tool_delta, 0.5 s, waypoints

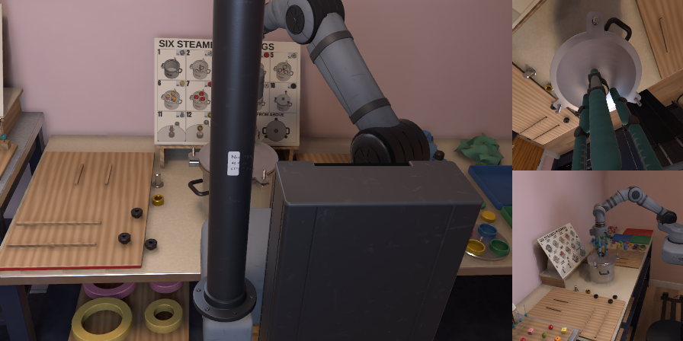R 2 670 1163, 0 100 0, 97 0 24, 50. Base. Camera 864, 4 54 84, 100 -7 0

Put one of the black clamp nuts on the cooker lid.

R498500455 B500500500
